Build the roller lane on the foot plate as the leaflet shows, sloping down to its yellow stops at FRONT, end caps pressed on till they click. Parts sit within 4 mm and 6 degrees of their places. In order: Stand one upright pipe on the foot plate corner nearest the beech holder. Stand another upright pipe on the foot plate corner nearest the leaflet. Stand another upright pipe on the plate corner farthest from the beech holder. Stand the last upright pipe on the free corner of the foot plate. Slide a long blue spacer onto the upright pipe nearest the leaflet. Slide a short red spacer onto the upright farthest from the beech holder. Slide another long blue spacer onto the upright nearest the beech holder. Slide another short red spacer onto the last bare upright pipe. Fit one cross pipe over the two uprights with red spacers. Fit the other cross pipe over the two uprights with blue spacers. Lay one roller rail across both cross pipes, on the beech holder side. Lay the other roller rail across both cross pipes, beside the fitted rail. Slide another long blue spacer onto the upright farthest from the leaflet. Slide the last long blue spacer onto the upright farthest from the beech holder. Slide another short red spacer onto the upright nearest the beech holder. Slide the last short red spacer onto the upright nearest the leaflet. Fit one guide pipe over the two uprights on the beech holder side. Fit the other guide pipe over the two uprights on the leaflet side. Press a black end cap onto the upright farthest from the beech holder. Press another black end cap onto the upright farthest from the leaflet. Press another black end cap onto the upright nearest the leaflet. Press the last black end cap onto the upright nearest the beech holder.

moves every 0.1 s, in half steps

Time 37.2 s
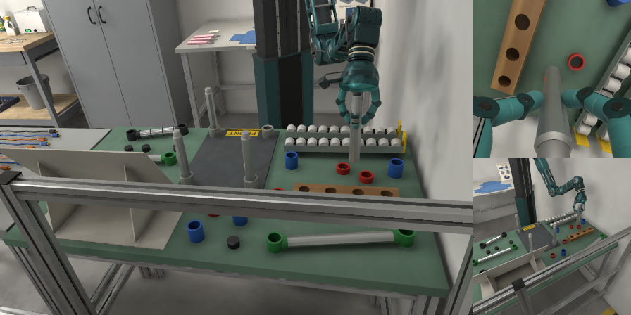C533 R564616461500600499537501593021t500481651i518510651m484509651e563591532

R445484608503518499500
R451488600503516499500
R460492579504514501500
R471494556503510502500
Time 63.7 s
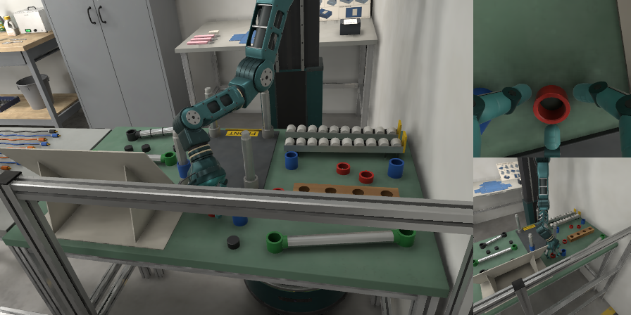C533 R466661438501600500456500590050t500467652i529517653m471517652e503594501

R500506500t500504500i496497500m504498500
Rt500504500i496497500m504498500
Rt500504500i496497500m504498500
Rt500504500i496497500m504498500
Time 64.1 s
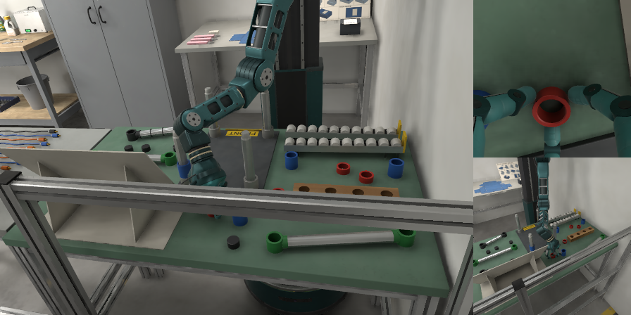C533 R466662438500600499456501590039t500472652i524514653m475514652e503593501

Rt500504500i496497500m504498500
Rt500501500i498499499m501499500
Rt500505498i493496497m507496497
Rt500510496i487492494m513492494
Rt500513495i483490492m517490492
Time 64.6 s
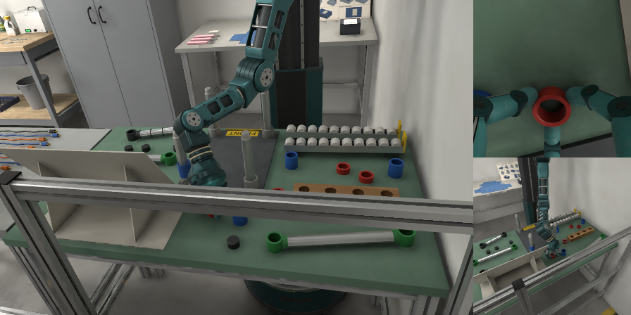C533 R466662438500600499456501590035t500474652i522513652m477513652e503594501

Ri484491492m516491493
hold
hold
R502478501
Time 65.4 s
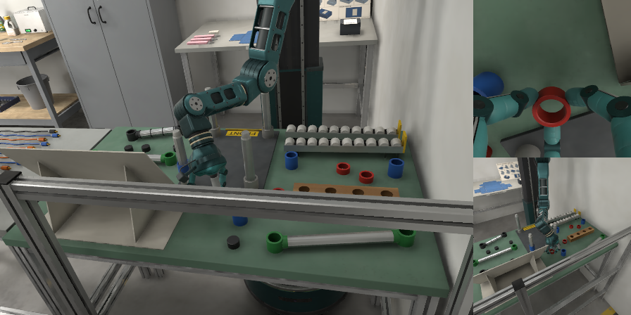C533 R467653441500600500459500591034t500474652i521512652m478513652e507596505

R532456598500534500500
R535462612500540500500
R534466613503542499500
R529468610503544499500
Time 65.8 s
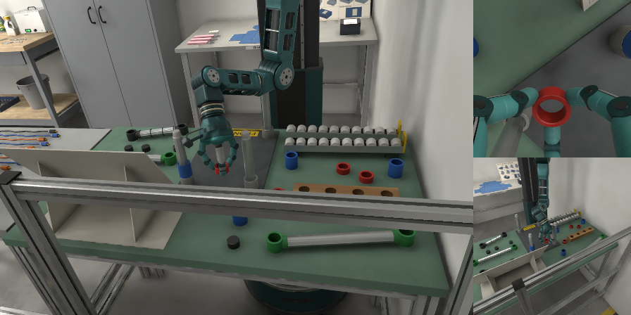C533 R474643464500600499487500599034t500474652i521512652m478513652e522602522

R521470602501544498500
R508470586501538498500
R493470566503530499500
R471470556503526499500
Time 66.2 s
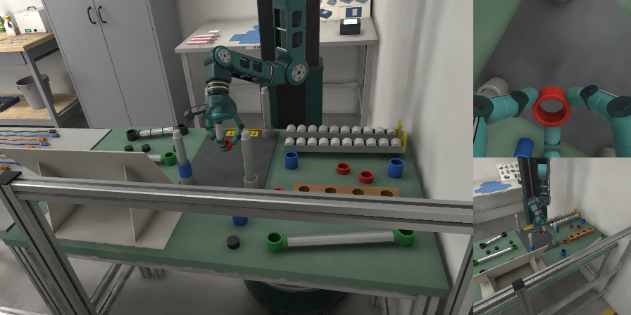C533 R476636483500600499514501599034t500474652i521512652m478513652e533603529

R455474554503526499500
R462480551503526499500
R479484544502522501500
R493492527502514501500
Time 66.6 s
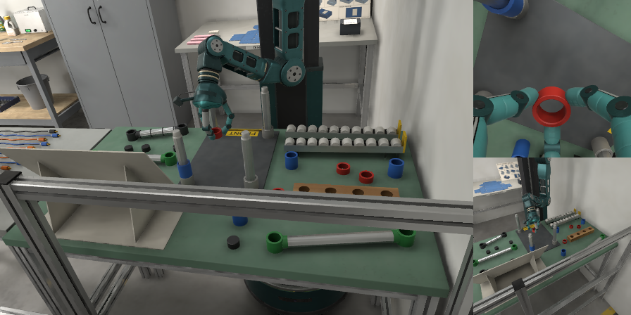C533 R469632492500600500530500595034t500474652i521512652m478513652e531603529

R500496510
hold
hold
hold
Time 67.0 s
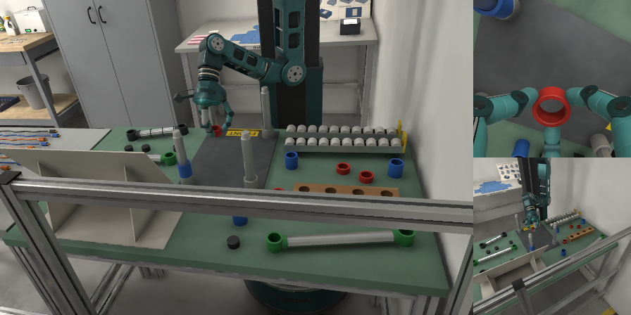C533 R469631495500600500534500594034t500474652i521512652m478513652e531603529

hold
B496500504
B483500515
B467499530
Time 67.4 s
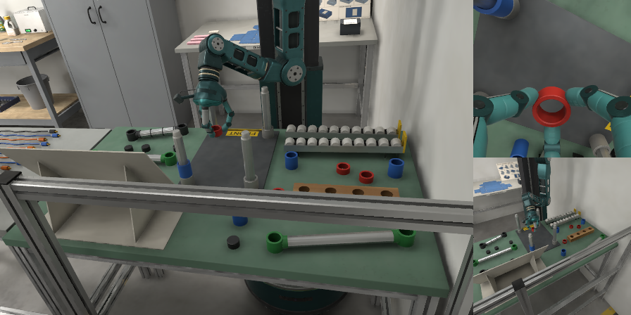C533 R469631495500600501534499594034t500474652i521512652m478513652e532603531

R504498508 B456498540
B456498541
R502498508 B464499532
B480500517
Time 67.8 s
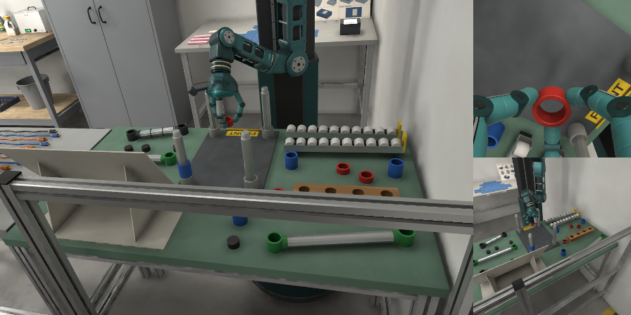C533 R479630508500600500522500597034t500474652i521512652m478513652e536603548

R495504487
hold
hold
hold
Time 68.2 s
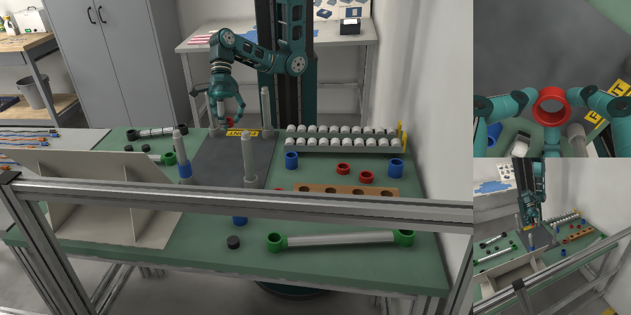C533 R478631506500600501521499598034t500474652i521512652m478513652e536603550

hold
Rt500512495i486491493m515490493
Rm515490493
Rm515490493
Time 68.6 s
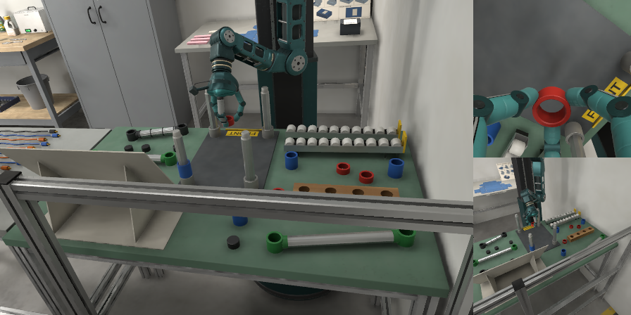C533 R478631508500600500521500598034t500475652i521512652m478513652e536603550

Rm515490493
Rm515490493
R500492507500502500500m515490493
R496472517500508500500m515490493
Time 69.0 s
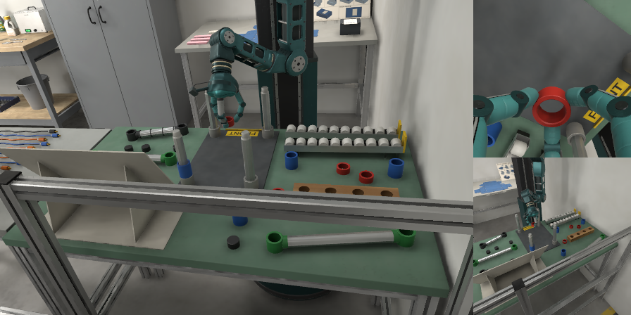C533 R478631508500600501522499598034t500475652i521512652m478513652e535603550

R490452525500514500500m515490493
R490432532500516500500m515490493
R489426536500518500500m515490493
R482438536500522500500m515490493
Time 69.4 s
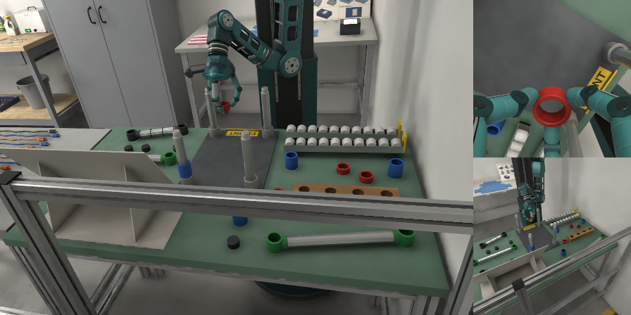C533 R477620513500600500531500595034t500475652i521512652m478513652e530603548

R472454537500526500500m515490493
R459468545501538498500m515490493
R449476560500550500500m514490493
R446476577498558503500m514490493
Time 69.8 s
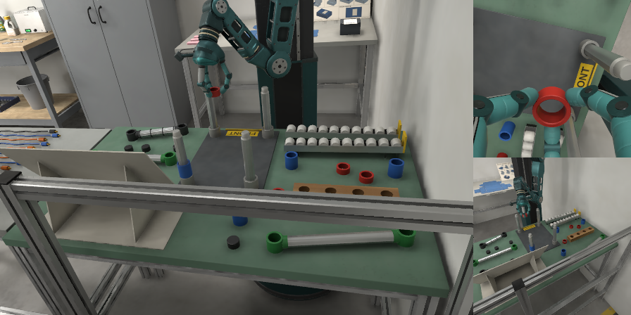C533 R468610524500600499557501582034t500475652i521512652m478513652e521602547

R456474589499560504500m515490493
R474486587501550503500m515490493
R492504572501538498500m515490493
R503520546502522497500m514490493
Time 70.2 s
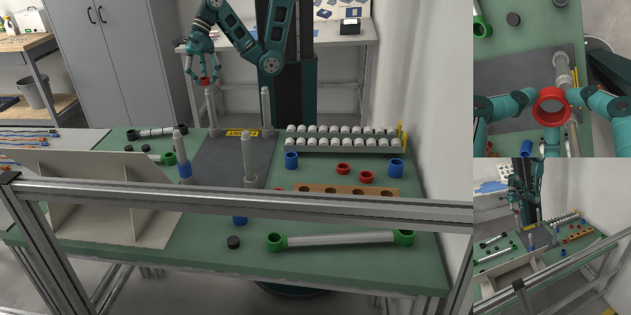C533 R462607540498600498581503558034t500475652i521512652m478513652e519601550

R504526522504510498500m514490493
R503518507504504498500m514490493
Rm515490493
Rm515490493
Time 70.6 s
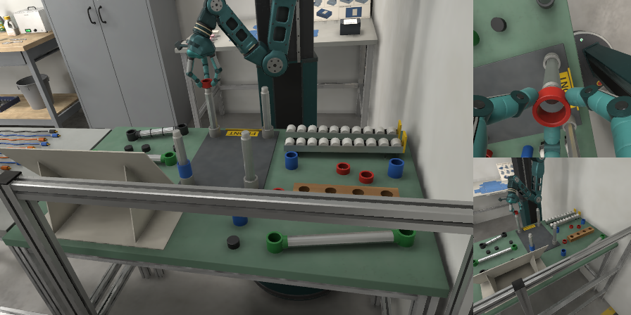C533 R462611544500600500586500552034t500475652i521512652m478513652e522602551

Rm514490493
R499502502m514490493
R500514500m514490493
R500524500m514490493
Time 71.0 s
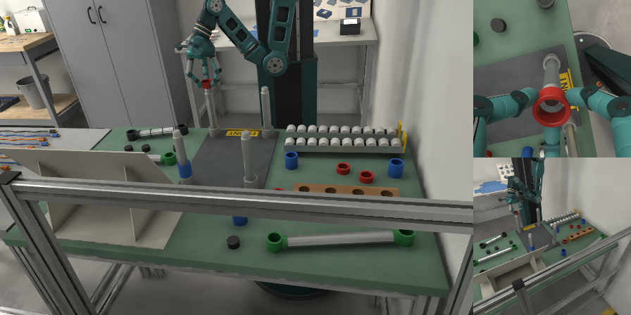C533 R462612545500600500586500552034t500475652i521512652m478513652e523602550

R500528500m514490493
R500530500m514490493
R500534500m514490493
R500542500m514490493
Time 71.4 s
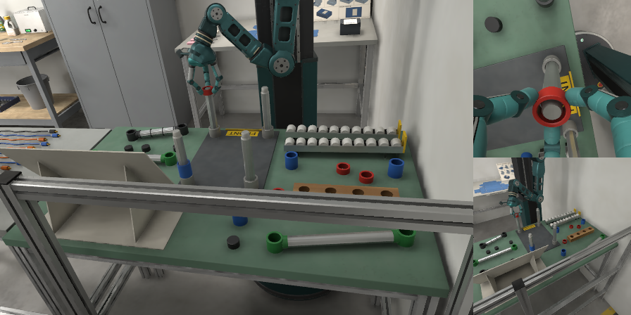C533 R462619545500600500586500552034t500475652i521512652m478513652e528603550

R500550500i486492494m514490493
R502556501m514490493
R500558500m514490493
R500558500m514490493
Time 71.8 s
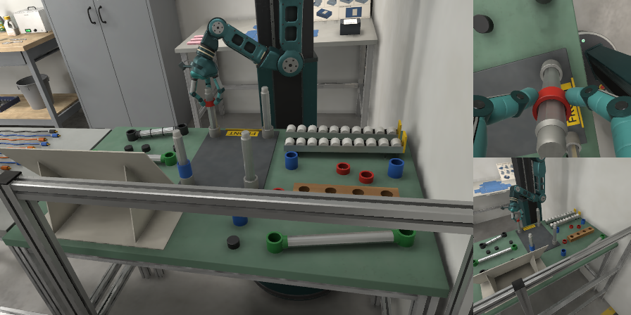C533 R462629545501600500586499552034t500475652i522512652m478513652e535603550

R500552500m514490493
R500542500m514490493
R500524500m514490493
Rm514490493
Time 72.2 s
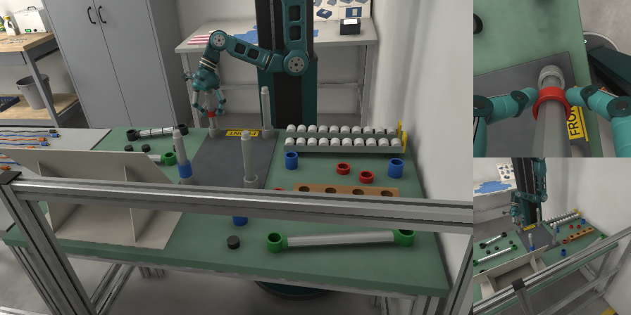C533 R462639545500600500586500552034t500475652i522512652m478513652e539603549

R500500500499500502500m514490493
Rm514490493
Rm514490493
Rt500508497i490494496m510493496
R500498500t500502499i498499499m502498499
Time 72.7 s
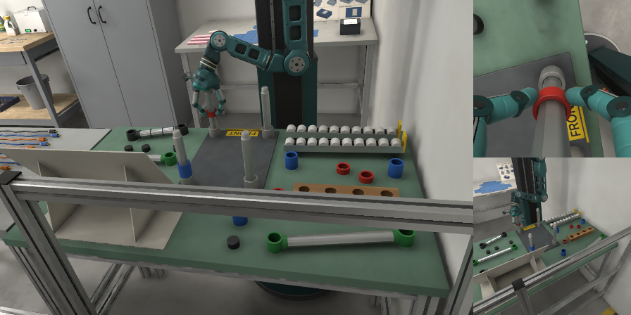C533 R462639545500600500586500552034t500474652i522513652m478513652e540603549

R500496500t500499500i501500500m499500500
Rt500499500i501501500m499501500
R500490500t500498500i501501500m499501500
R500466500t500498500i502501500m498501500
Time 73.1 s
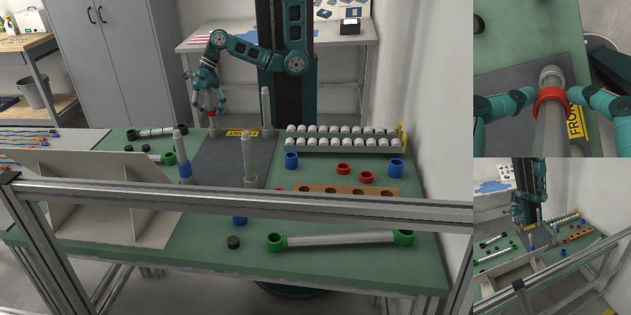C533 R462637545500600500586500552039t500472652i524514653m476514652e539603549

R500438500t500495500i505503500m496503500
R500412500
R500400500
R500406500t500498500
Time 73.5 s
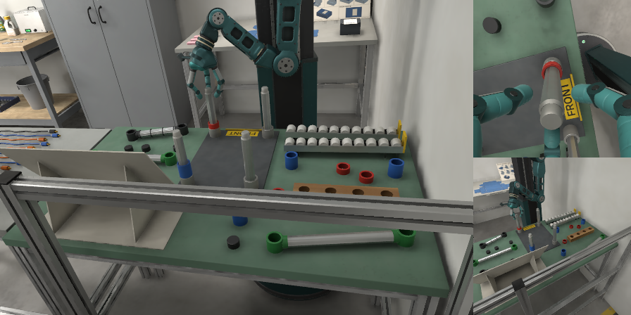C533 R462621545499600500585501552048t500468652i528516653m472516652e531603550

R497420493501498498500t500497500i503501500m498501500
R488440475501492498500m498501500
R476456450498484499500
R465470420498474499500
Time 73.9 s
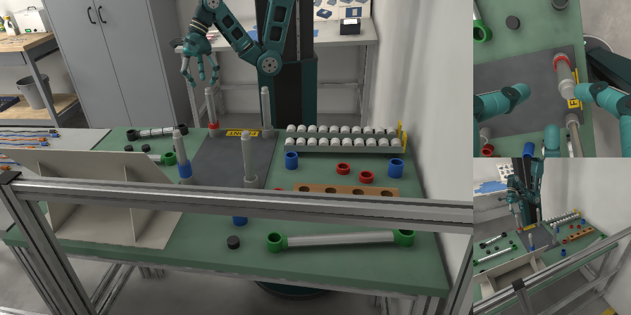C533 R459607537499600500581501559053t500465652i530518653m470517652e517601550

R460480397501468498500
R460488382501466498500
R464494376498468499500
R472496376497470501500
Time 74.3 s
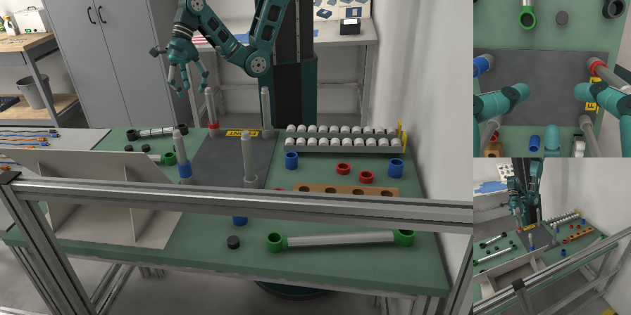C533 R451604512501600501565499576053t500465652i531518653m470517652e505597541

R482498375499474502500
R493500373499476502500
R504504374497476501500
R516508375497476501500
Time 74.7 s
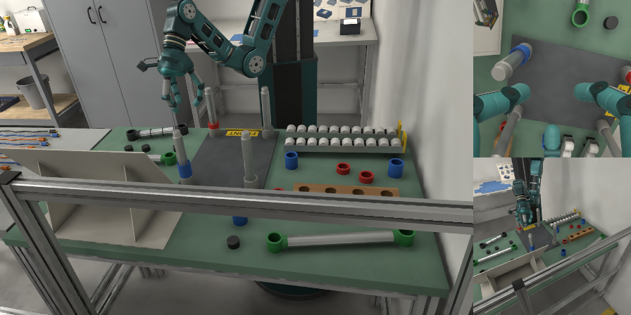C533 R450604489501600501552499586053t500465652i531518653m470517652e500592528

R527512377497478501500
R535516379499478502500
R544524384499478502500
R550534389497478501500
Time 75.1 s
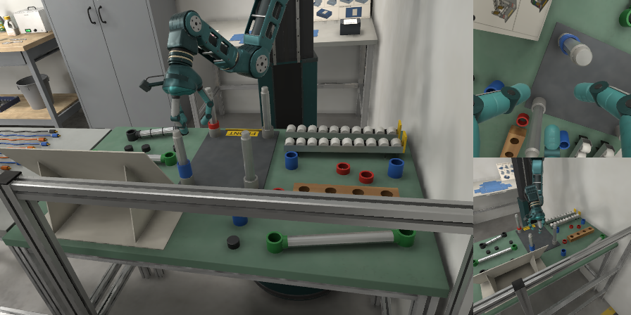C533 R459609461500600501535499594053t500465652i531518653m470517652e502589517

R556544395497480501500
R558552402497480501500
R560564410497480501500
R561574418497478501500
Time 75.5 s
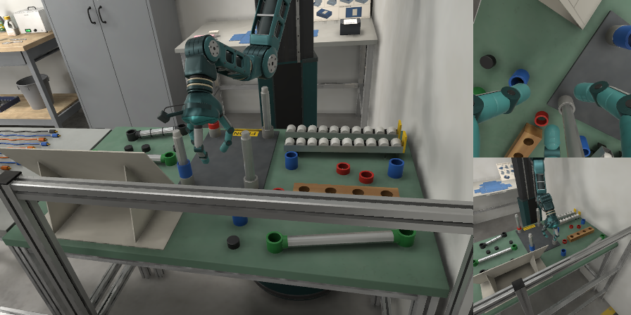C533 R471620440500600501521499598053t500465652i531518653m470517652e508587509

R560580427497480501500
R555582438497482501500
R546580451497486501500
R530566470497490501500
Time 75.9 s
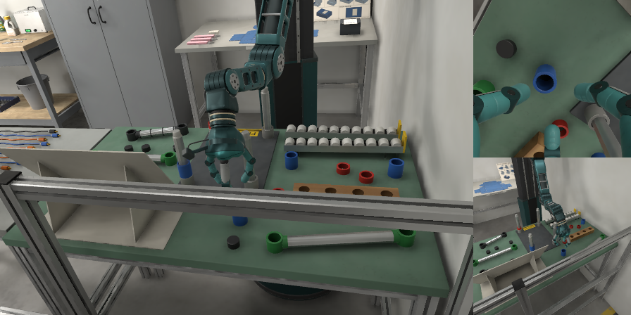C533 R483637428500600501508499600053t500465652i531518653m470517652e513586504

R517548485497494501500
R506526495
hold
R499502502
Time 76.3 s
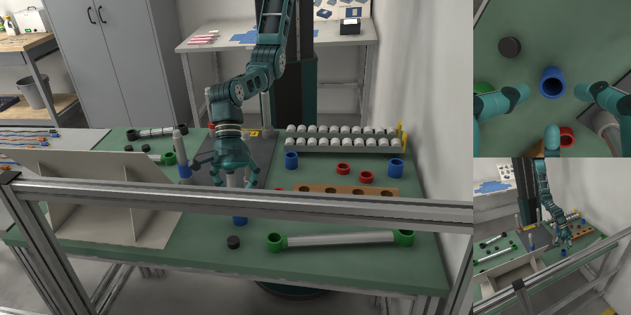C533 R484641427500600500506500600053t500465652i531518653m470517652e514586504

hold
hold
R498530499
R498558499
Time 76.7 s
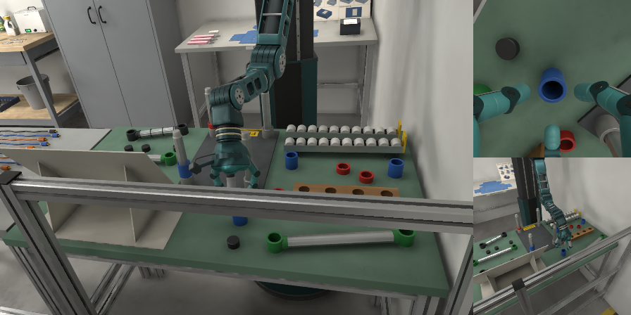C533 R484646427500600500507500600053t500465652i531518653m470517652e514587504

R500568500
R500558500t500502500i497498500m502499500
R500538500t500504500i495497500m504498500
R500518500
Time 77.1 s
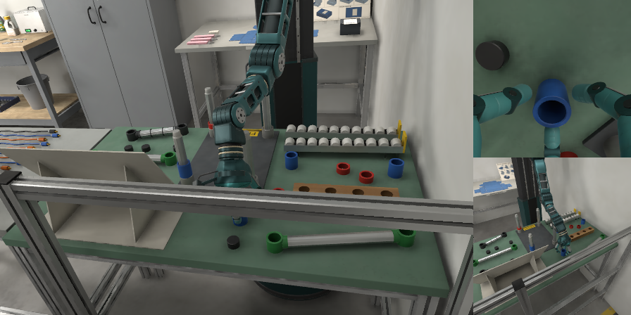C533 R484656427500600500507500600048t500467652i528516653m472516652e513586503

Rt500504500i495497500m504498500
Rt500504500i495497500m504498500
Rt500504500i495497500m504498500
Rt500504500i495497500m504498500
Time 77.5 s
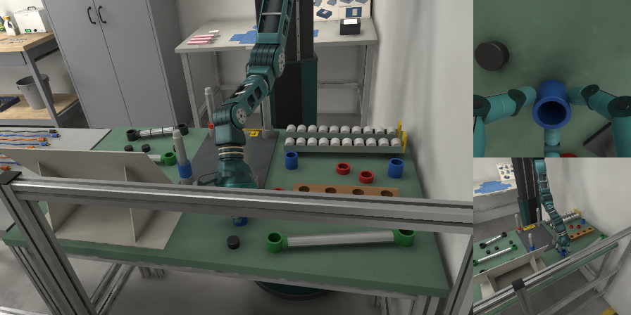C533 R484656427500600500507500600039t500472652i523513653m475514652e513586503

Rt500504501i495497500m504498500
Rt500501501i499500500m501500500
Rt500504498i493496496m506496497
Rt500509496i487492493m513493494
Rt500513494i482490491m517490492
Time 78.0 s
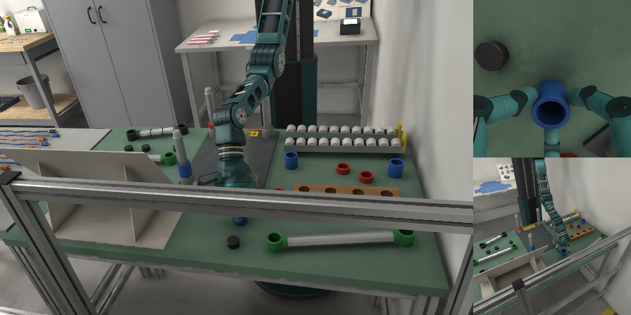C533 R484656427500600500507500600034t500474652i521512652m477513652e513586503

hold
hold
R500474500i484491492
R502446501
